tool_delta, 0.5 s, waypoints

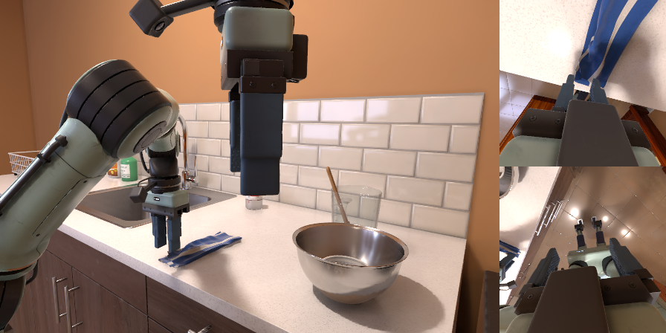R 1 44 277, 0 100 0, 14 0 -99, 94. L -183 276 656, 1 100 0, 86 -1 -50, 32. Camera 317, 0 15 99, 100 -1 0

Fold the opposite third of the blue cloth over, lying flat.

R500500500 L526492489501499482500
